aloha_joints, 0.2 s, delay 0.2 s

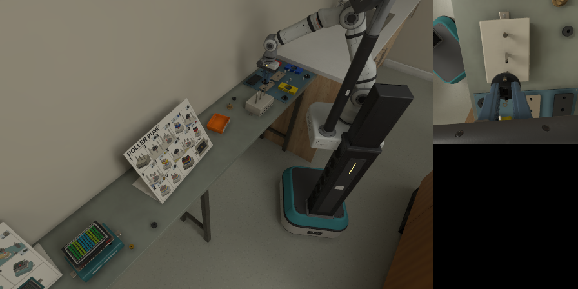R joints -74 22 105 -1 53 105, 199 485 1067, 1 -1 -100, 51 86 0, 16. Torso joints 556. Base. Camera -1086 602 1947, 65 9 -75, 13 -99 0
[-1.296, 0.387, 1.826, -0.016, 0.931, 1.838, 0.14, 0.556, 0.000, 0.000, 0.000]

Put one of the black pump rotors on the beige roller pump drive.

[-1.335, 0.419, 1.809, -0.009, 0.910, 1.904, 0.06, 0.556, 0.000, 0.000, 0.000]
